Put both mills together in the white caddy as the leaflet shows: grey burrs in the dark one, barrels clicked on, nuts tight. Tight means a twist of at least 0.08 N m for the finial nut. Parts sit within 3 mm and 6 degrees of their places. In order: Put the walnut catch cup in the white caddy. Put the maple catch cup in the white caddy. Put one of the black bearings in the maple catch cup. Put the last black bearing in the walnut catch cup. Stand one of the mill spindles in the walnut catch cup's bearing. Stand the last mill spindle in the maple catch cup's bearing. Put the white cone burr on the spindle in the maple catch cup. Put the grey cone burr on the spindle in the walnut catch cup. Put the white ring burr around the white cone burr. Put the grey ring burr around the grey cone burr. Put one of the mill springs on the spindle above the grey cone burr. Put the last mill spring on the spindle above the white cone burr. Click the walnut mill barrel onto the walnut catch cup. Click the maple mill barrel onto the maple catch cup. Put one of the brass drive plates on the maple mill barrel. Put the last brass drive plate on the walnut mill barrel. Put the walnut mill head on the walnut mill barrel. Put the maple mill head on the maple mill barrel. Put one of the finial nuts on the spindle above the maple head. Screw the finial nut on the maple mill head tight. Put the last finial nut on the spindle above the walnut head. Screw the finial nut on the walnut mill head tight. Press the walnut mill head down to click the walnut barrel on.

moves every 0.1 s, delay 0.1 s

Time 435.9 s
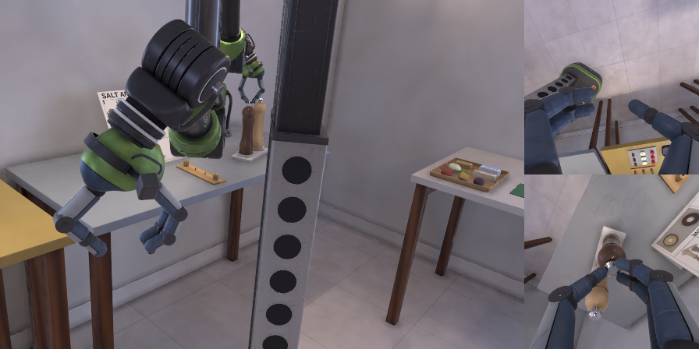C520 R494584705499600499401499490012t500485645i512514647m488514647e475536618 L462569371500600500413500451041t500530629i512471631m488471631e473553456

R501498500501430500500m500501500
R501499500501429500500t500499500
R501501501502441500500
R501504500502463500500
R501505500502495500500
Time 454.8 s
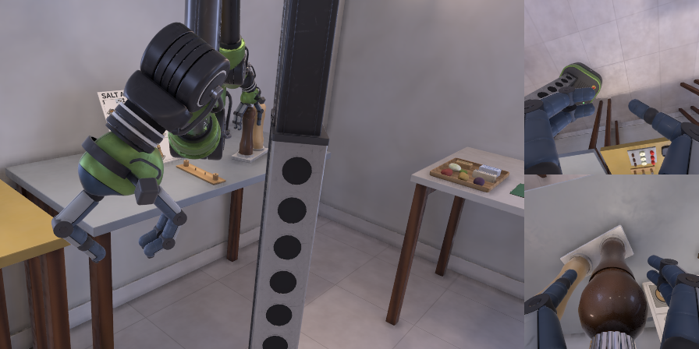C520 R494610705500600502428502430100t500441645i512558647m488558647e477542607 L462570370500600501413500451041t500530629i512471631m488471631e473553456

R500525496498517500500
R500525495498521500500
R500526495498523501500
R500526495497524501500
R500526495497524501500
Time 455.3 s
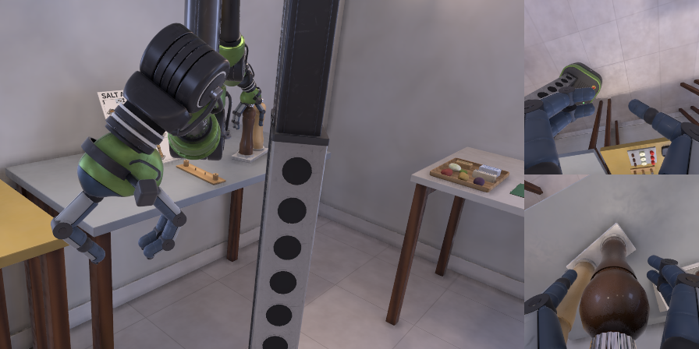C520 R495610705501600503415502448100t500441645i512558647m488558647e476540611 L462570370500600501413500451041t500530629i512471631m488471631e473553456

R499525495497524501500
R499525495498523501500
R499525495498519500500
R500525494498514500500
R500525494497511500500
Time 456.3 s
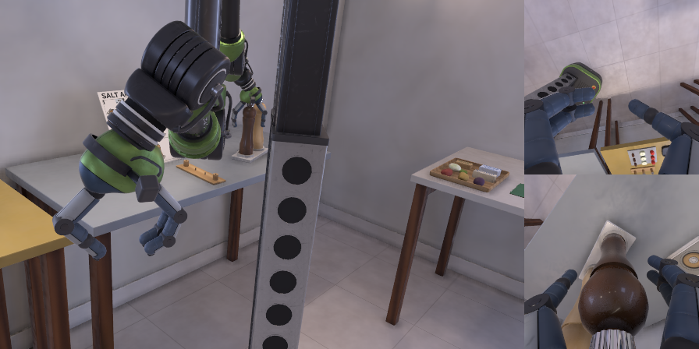C520 R495609707501600503402501479100t500441645i512558647m488558647e475536617 L462569371500600500413500451041t500530629i512471631m488471631e473553456

hold
hold
R500504499
R500502500
R500499500
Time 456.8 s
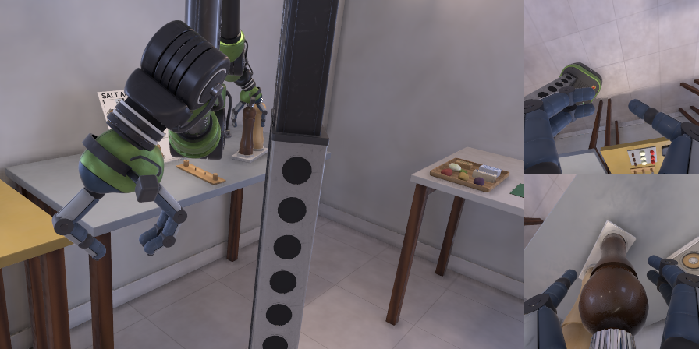C520 R495609706501600503402501479100t500441645i512558647m488558647e475537617 L462569371500600500413500451041t500530629i512471631m488471631e473553456

R500496499
R500496499
hold
hold
hold
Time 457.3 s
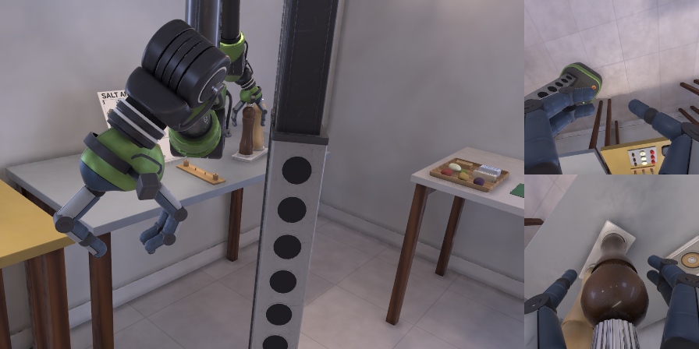C520 R495609706501600502402501479100t500441645i512558647m488558647e475537616 L462569371500600500413500451041t500530629i512471631m488471631e473553456

hold
hold
R501502499
R501505499
R501506499
R500506499
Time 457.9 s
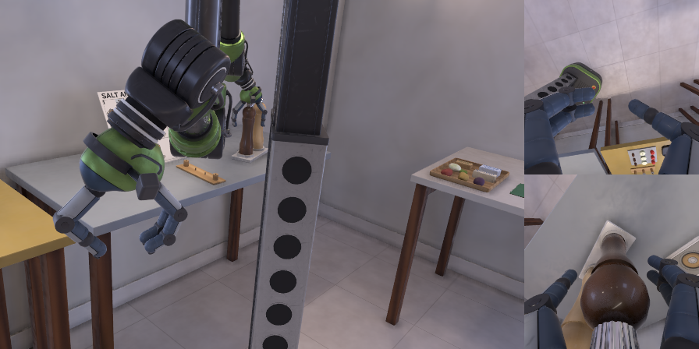C520 R495609706501600502402501479100t500441645i512558647m488558647e475537617 L462569371500600500413500451041t500530629i512471631m488471631e473553456

hold
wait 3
R500503499
R500500498
R500498498
R500496498
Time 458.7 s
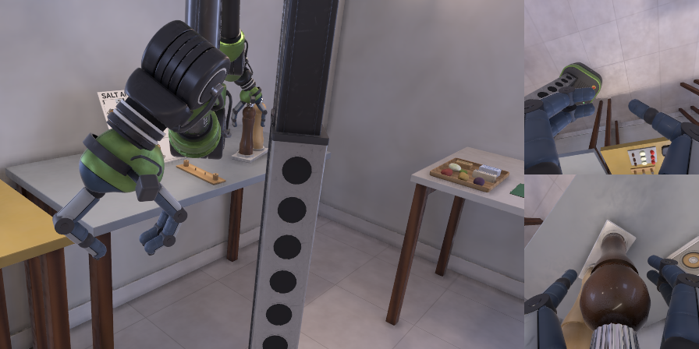C520 R495609707501600502402501479100t500441645i512558647m488558647e475536617 L462569371500600500413500451041t500530629i512471631m488471631e473553456

R501496499
hold
hold
R500498499
hold
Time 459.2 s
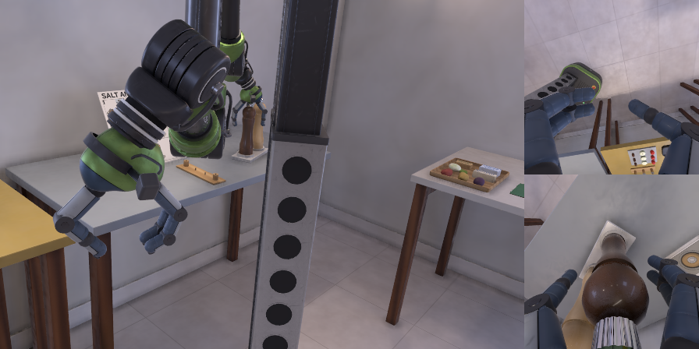C520 R495608706501600502402501479100t500441645i512558647m488558647e475537617 L462569371500600500413500451041t500530629i512471631m488471631e473553456

hold
hold
R500503499
R500506499
R501508499
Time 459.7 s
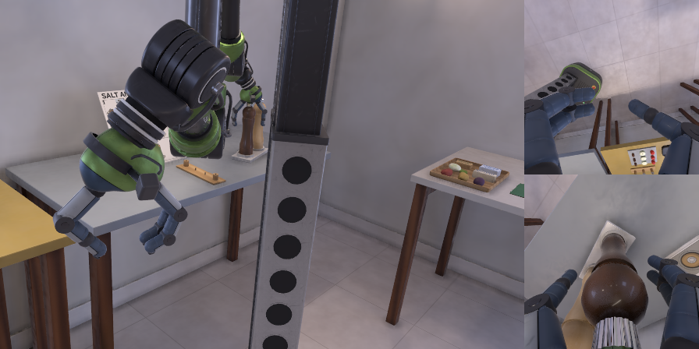C520 R495609706501600502402501479100t500441645i512558647m488558647e475537616 L462569371500600500413500451041t500530629i512471631m488471631e473553456

R501507499
R501507498
hold
hold
hold
R500503498
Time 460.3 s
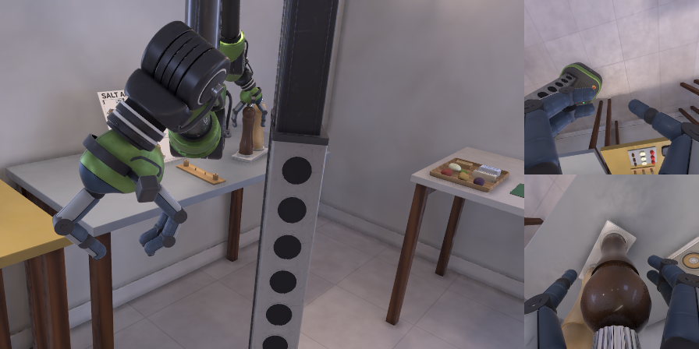C520 R495609706501600503402501479100t500441645i512558647m488558647e475536617 L462569371500600501413500451041t500530629i512471631m488471631e473553456

R500501498
R500498498
R500496499
R500496499
hold
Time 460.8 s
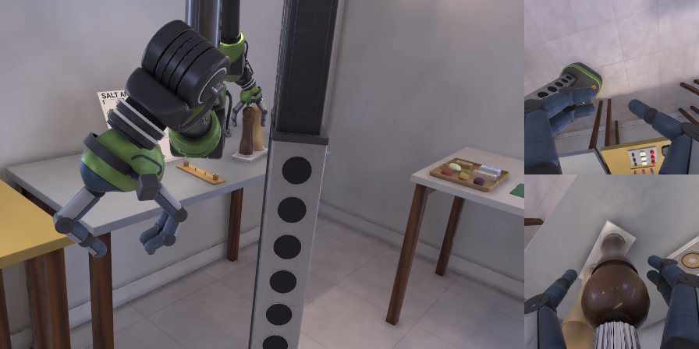C520 R495609706501600502402501479100t500441645i512558647m488558647e475537617 L462569371500600500413500451041t500530629i512471631m488471631e473553456

hold
hold
hold
R500502499
R500505499
R500509499
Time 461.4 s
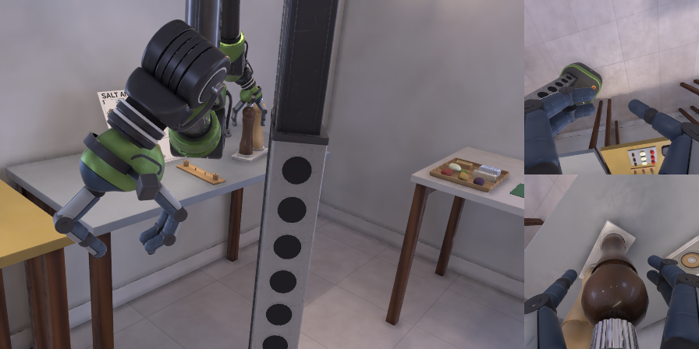C520 R495609706501600502402501479100t500441645i512558647m488558647e475537616 L462569371500600500413500451041t500530629i512471631m488471631e473553456

R500510499
hold
R500509498
hold
hold
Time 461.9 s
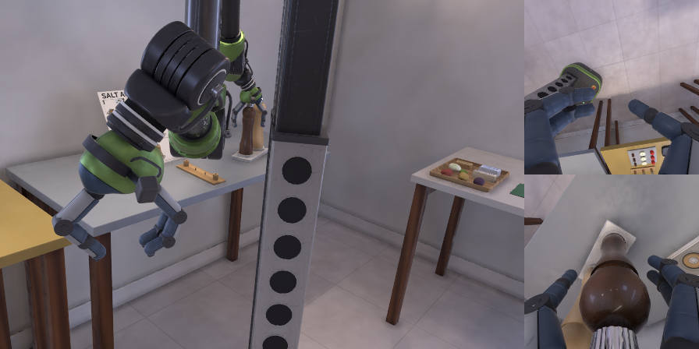C520 R495609706501600503402501479100t500441645i512558647m488558647e475536617 L462569371500600501413500451041t500530629i512471631m488471631e473553456

R500505498
R500501497
R500498498
R500496498
R500496499
hold
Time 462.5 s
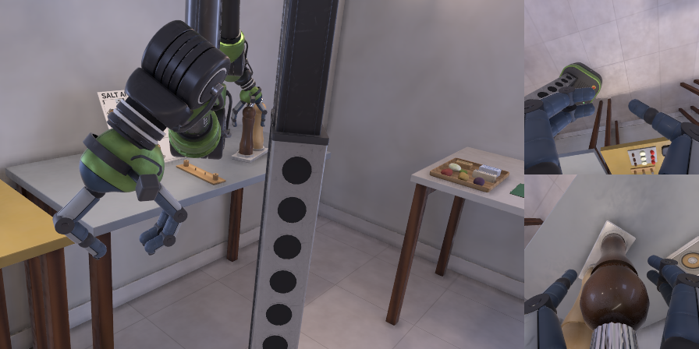C520 R495609706501600502402501479100t500441645i512558647m488558647e475537617 L462569371500600500413500451041t500530629i512471631m488471631e473553456

hold
hold
hold
hold
R501502499
R501506499
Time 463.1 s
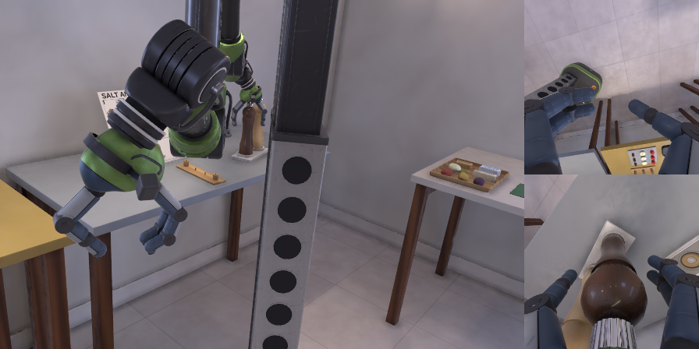C520 R495608706501600502402501479100t500441645i512558647m488558647e475537616 L462569371500600500413500451041t500530629i512471631m488471631e473553456

R501510499
R500511499
R500511498
hold
hold
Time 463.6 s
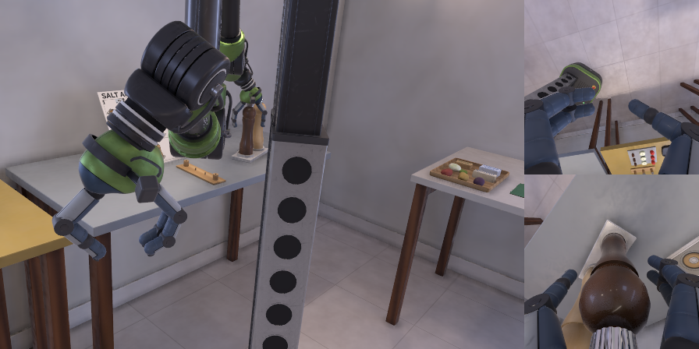C520 R495610706501600503402501479100t500441645i512558647m488558647e475536617 L462569371500600501413500451041t500530629i512471631m488471631e473553456

R500510498
R500506498
R500501497
R500498497
R500496498
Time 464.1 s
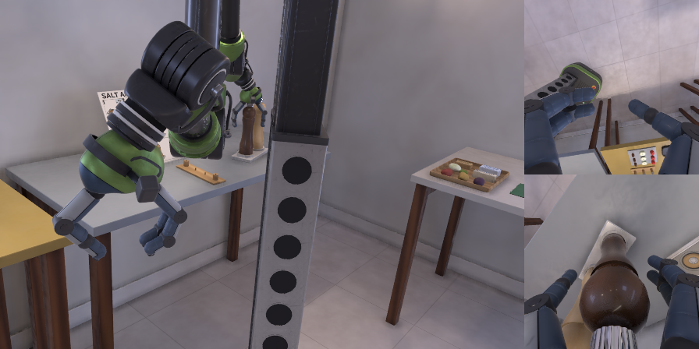C520 R495609706501600503402501479100t500441645i512558647m488558647e475536617 L462569371500600500413500451041t500530629i512471631m488471631e473553456

R500496499
hold
hold
hold
hold
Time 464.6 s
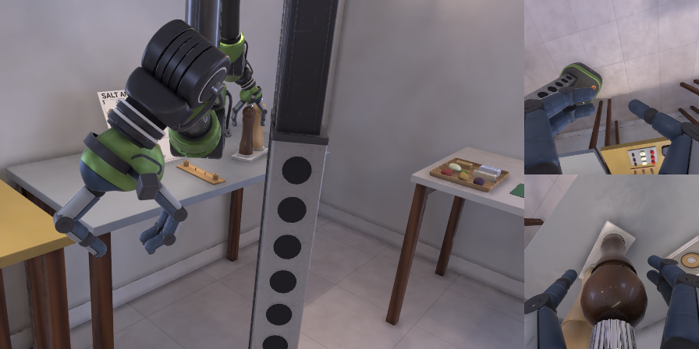C520 R495608706501600502402501479100t500441645i512558647m488558647e475537616 L462569371500600500413500451041t500530629i512471631m488471631e473553456

hold
R500499499499493500500
R500499498498486500500
R500498496498481500500
R500499496498481500500
R500500497499486500500
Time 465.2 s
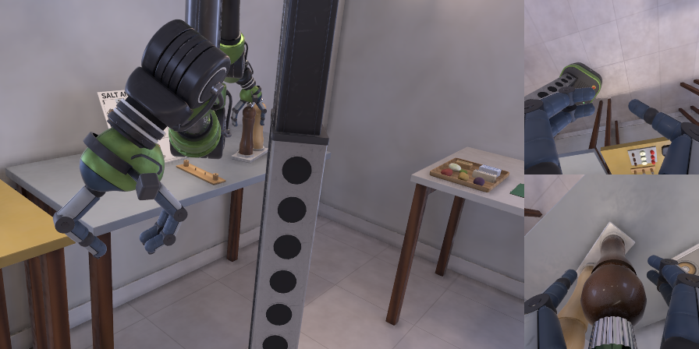C520 R494608706500600500406500465100t500441645i512558647m488558647e475538615 L462569371500600500413500451041t500530629i512471631m488471631e473553456

R501503498
R500506498500497501500
R500509498
R500509498
R500512498
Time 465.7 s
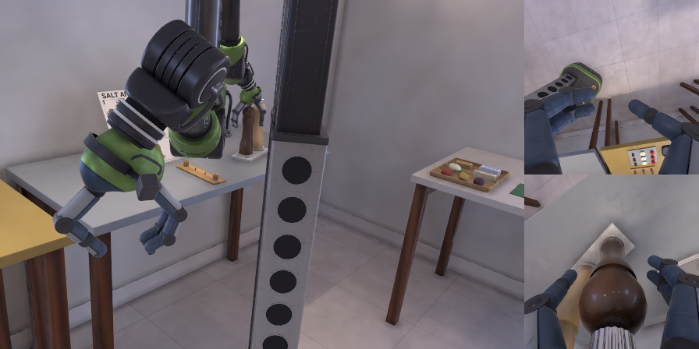C520 R494609705500600500410500456100t500441645i512558647m488558647e476539613 L462569371500600500413500451041t500530629i512471631m488471631e473553456

R501515498
R501519498
R501522498
R500524498
R500525497
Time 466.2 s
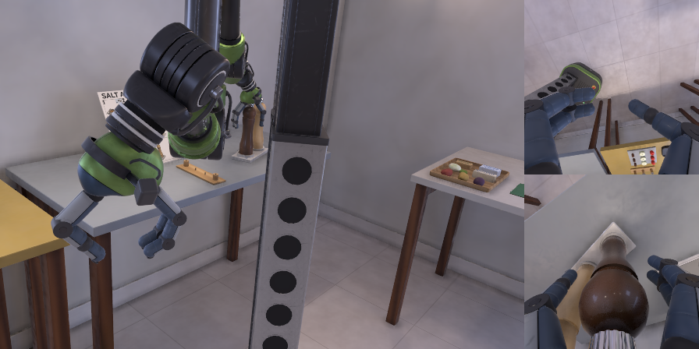C520 R495610706500600501410501456100t500441645i512558647m488558647e476538614 L462570370500600501413500451041t500530629i512471631m488471631e473553456

hold
hold
hold
hold
hold
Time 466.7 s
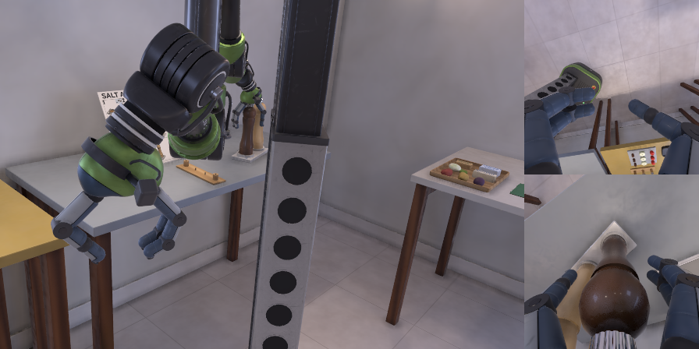C520 R495610706500600502410501455100t500441645i512558647m488558647e476538615 L462570370500600501413500451041t500530629i512471631m488471631e473553456

hold
hold
hold
hold
hold
hold
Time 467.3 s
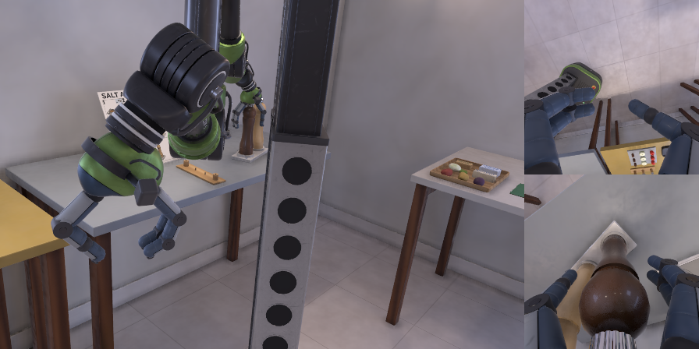C520 R495610706500600502410501455100t500441645i512558647m488558647e476538615 L462570370500600501413500451041t500530629i512471631m488471631e473553456

hold
hold
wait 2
R499525495498502501500
R499526495498504500500
R499526494498506500500
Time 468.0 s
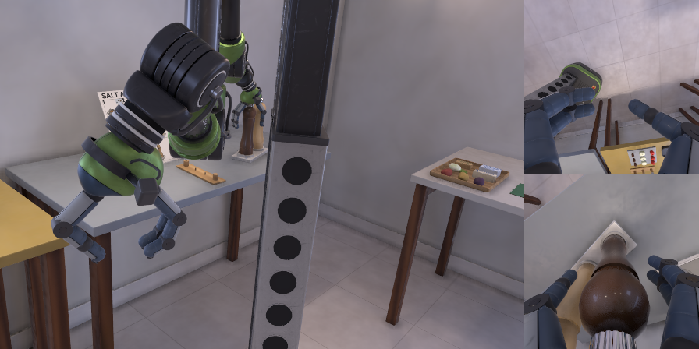C520 R495610706500600502410501456100t500441645i512558647m488558647e476538615 L462570370500600501413500451041t500530629i512471631m488471631e473553456

R499526494497506500500
R500526494497505501500
hold
hold
hold
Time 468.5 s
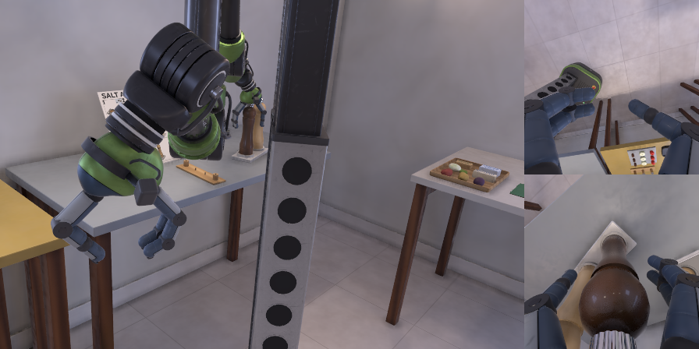C520 R495610706500600502408501461100t500441645i512558647m488558647e476537616 L462570370500600501413500451041t500530629i512471631m488471631e473553456

R499526494498504501500
R499526494498506501500
R499526494498506501500
hold
hold
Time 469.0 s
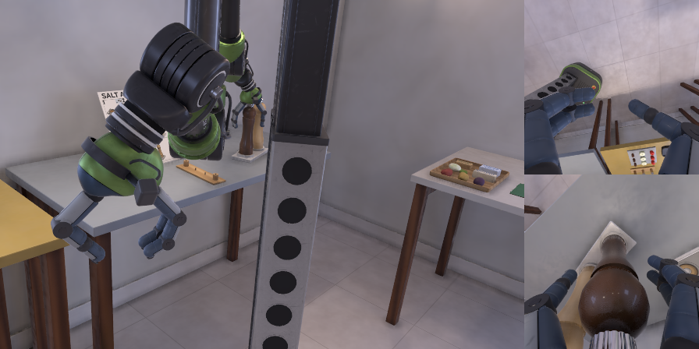C520 R495610706500600502406501466100t500441645i512558647m488558647e476537616 L462570370500600501413500451041t500530629i512471631m488471631e473553456

hold
hold
R499522494
R499518495
R499514495
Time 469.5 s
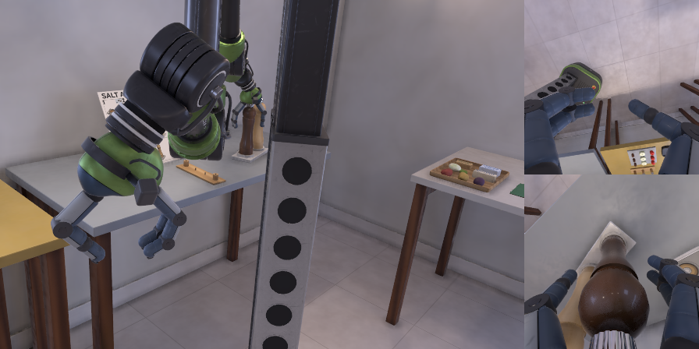C520 R495610706500600502406501467100t500441645i512558647m488558647e476537616 L462570370500600501413500451041t500530629i512471631m488471631e473553456

R499511496
R499507496
R499504496
R499502496
R499500497
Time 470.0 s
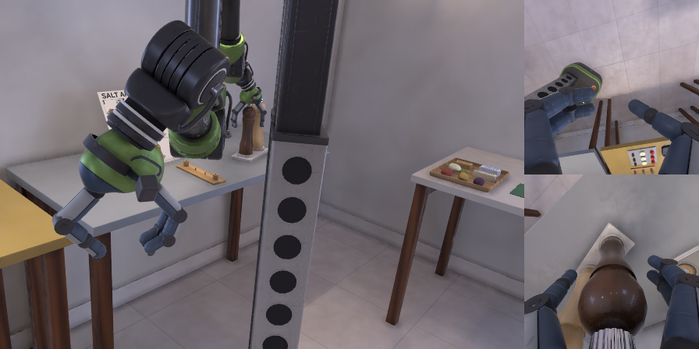C520 R494609705500600500406500467100t500441645i512558647m488558647e476538615 L462569371500600500413500451041t500530629i512471631m488471631e473553456

R499498498
R500495499
R501491499
R501488500
R501489500
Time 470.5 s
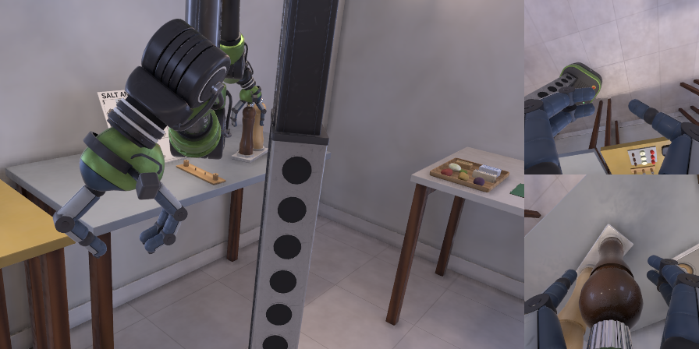C520 R494608705500600500406500467100t500441645i512558647m488558647e475539614 L462569371500600500413500451041t500530629i512471631m488471631e473553456

hold
hold
hold
hold
R501497499500495500500t500508500i500492500m500492500
R500493499500488500500t500512500i500488500m500488500
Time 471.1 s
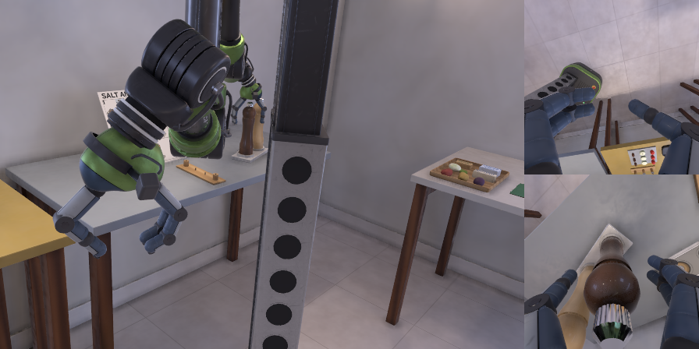C520 R494605705500600500406500467100t500441645i512558647m488558647e476539614 L462569371500600500413500451041t500530629i512471631m488471631e473553456

R500487500500480500500t500512500i500488500m500488500
R500484500500474500500t500503500i500498500m500498500
R501481500500470500500t500511500i500491500m500492500
R501481500500470500500t500503500i500498500m500498500
R501484499500474500500t500512499i500490500m500490500
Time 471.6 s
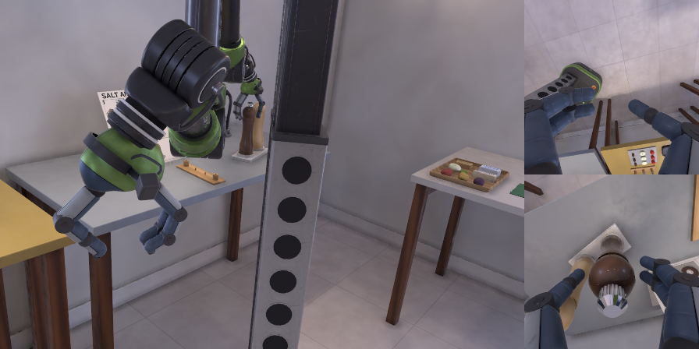C520 R494600705500600499421499439073t500455646i512545647m488546647e476541609 L462569371500600500413500451041t500530629i512471631m488471631e473553456

R501488500501480500500t500498500i500501500m500499500
R501493499501488500500i500501500
hold
Rm500502500
hold
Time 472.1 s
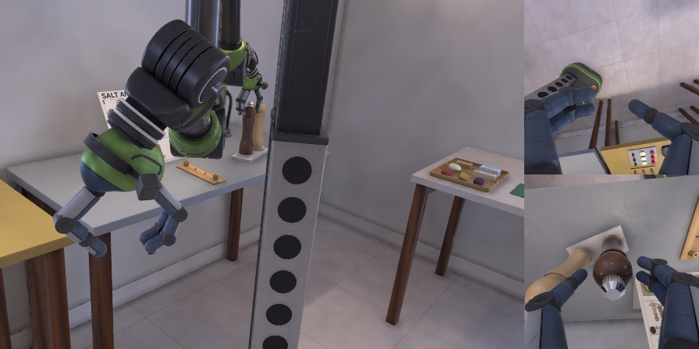C520 R494596705500600500436500423071t500456646i512544647m488543647e477543606 L462569371500600500413500451041t500530629i512471631m488471631e473553456

hold
Rt500505500i500495500m500495500
hold
Ri500495500
Rt500505500i500495500m500495500
Rt500505500i500495500m500495500
Rt500505500i500495500m500495500
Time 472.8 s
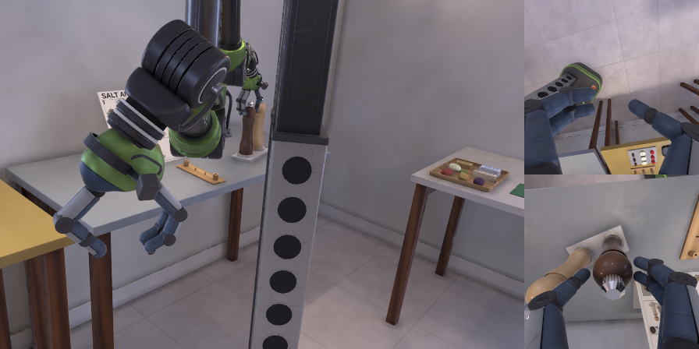C520 R494596705500600500436500423060t500461646i512538647m488538647e477543606 L462569371500600500413500451041t500530629i512471631m488471631e473553456

Rt500505500i500495500m500495500
Rt500505500i500495500m500495500
Rt500505500i500495500m500495500
Rt500501500i500499500m500499500
Rt500508498i500494499m500495499
Rt500515496i500488498m500489498
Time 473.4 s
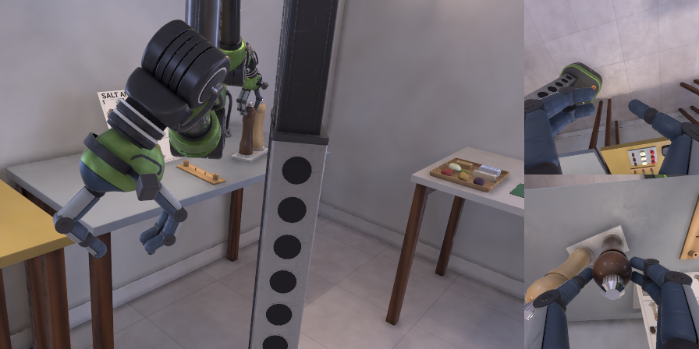C520 R494596705500600500436500423050t500466646i512534647m488533647e477543606 L462569371500600500413500451041t500530629i512471631m488471631e473553456

Rt500521494i500484496m500484496
Ri500484496
R500499499i500483496m500483496
hold
R500500498
R500502498
R500503499
R500505499
R501505499
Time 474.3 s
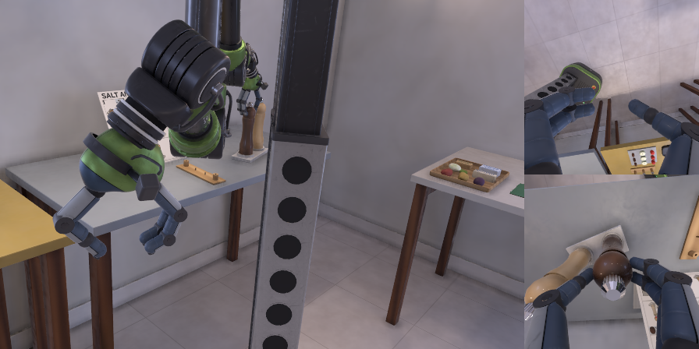C520 R494596705500600500436500423047t500469645i512533646m488531646e477543606 L462569371500600500413500451041t500530629i512471631m488471631e473553456

hold
R501505499
hold
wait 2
R500502499t500510498i500491499m500492499
R500500499t500499500i500499500m500499500
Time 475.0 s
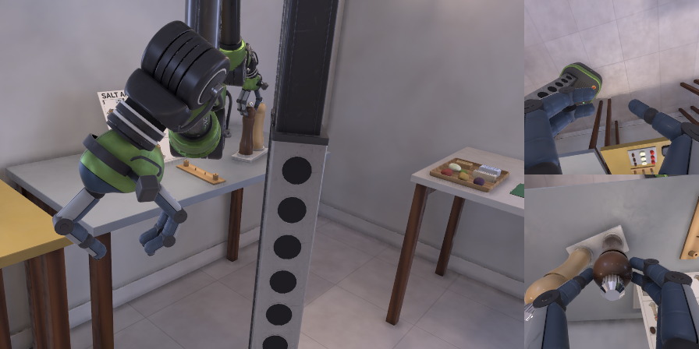C520 R494596705500600500436500423047t500468645i512533646m488531646e477543606 L462569371500600500413500451041t500530629i512471631m488471631e473553456

R500499499t500499500i500501500m500501500
R500498499t500498500i500503500m500503500
R500490499t500497500i500504500m500504500
R500478499t500492500i500508500m500508500
R500464499t500491500m500508500
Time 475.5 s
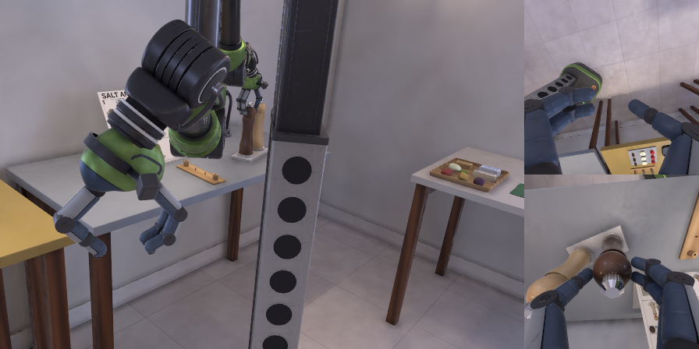C520 R494595705500600500436500423054t500465645i512536647m488535647e477543606 L462569371500600500413500451041t500530629i512471631m488471631e473553456

R500455498
R500453490t500497500
R498457479
R497468462499500500500
R495479448
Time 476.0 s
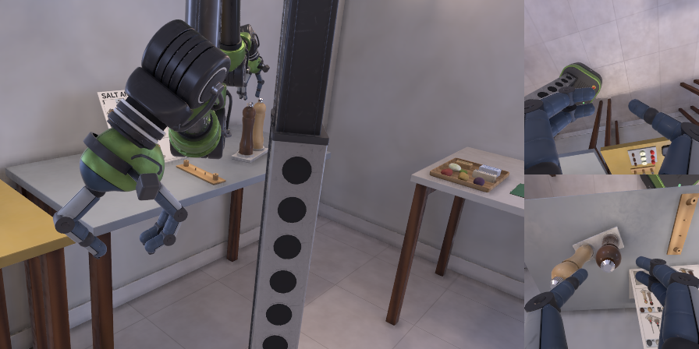C520 R494578701500600500436500423068t500457645i512542647m488542646e477543605 L462569371500600500413500451041t500530629i512471631m488471631e473553456

R494486440
R494489440
R495491450
R496494462
R497497478
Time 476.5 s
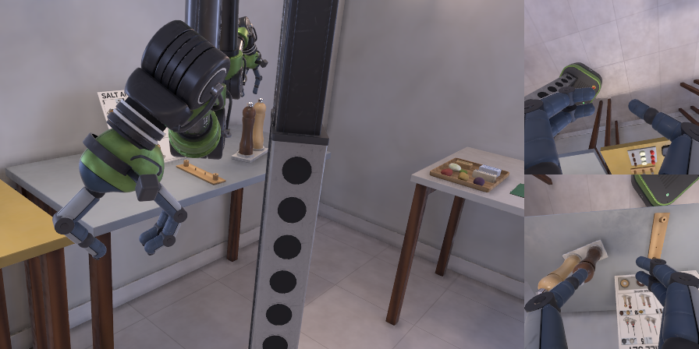C520 R491572679500600500436500423068t500457645i512542647m488542646e476550588 L462569371500600500413500451041t500530629i512471631m488471631e473553456

R499499490
hold
hold
hold
hold
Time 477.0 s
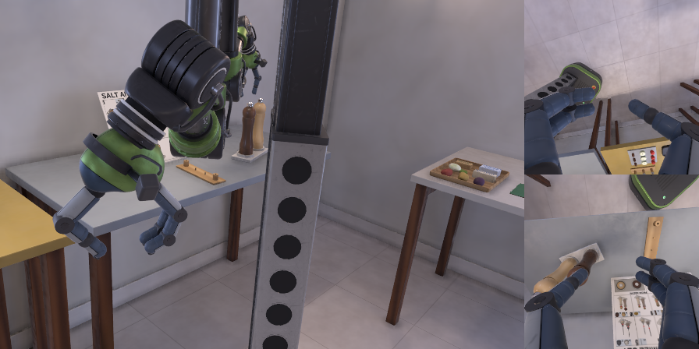C520 R491571675500600500436500423068t500457645i512542647m488542646e475551584 L462569371500600500413500451041t500530629i512471631m488471631e473553456

R500499499
hold
hold
hold
hold
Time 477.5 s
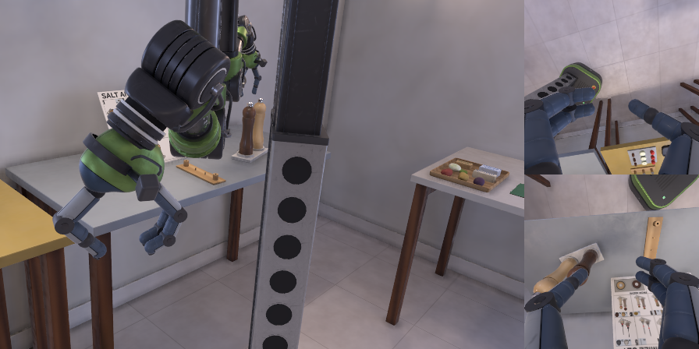C520 R490571675500600499436500423068t500457645i512542647m488542646e475551584 L462569371500600500413500451041t500530629i512471631m488471631e473553456

hold
hold
hold
hold
hold
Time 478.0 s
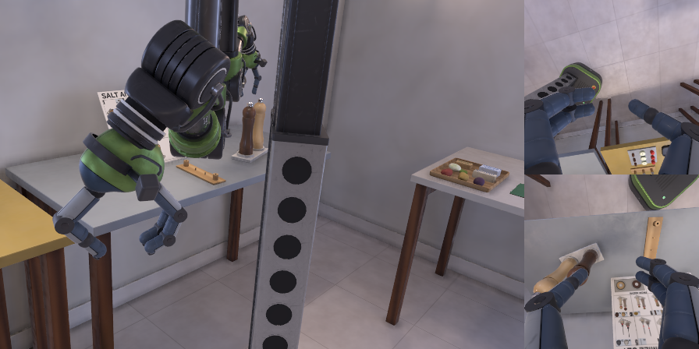C520 R490571675500600499436500423068t500457645i512542647m488542646e475551584 L462569371500600500413500451041t500530629i512471631m488471631e473553456

done
